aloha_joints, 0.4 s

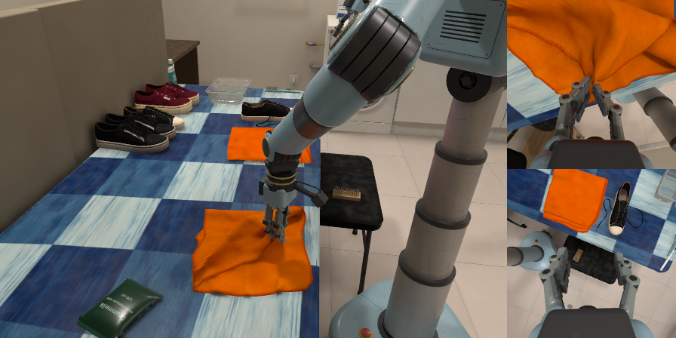R joints 47 5 74 29 -108 -61, 619 -190 1119, 18 39 -90, 94 -35 3, 75. L joints -50 61 105 48 -48 38, 131 497 822, 0 0 -100, 34 -94 0, 4. Torso joints 603. Camera -406 968 1391, 70 -52 -49, -59 -81 1
[-0.879, 1.069, 1.832, 0.840, -0.844, 0.657, 0.03, 0.816, 0.086, 1.284, 0.502, -1.886, -1.072, 0.72, 0.603]

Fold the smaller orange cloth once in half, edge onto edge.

[-1.043, 1.195, 1.841, 0.881, -0.747, 0.624, 0.00, 0.814, 0.087, 1.288, 0.502, -1.888, -1.071, 0.72, 0.603]
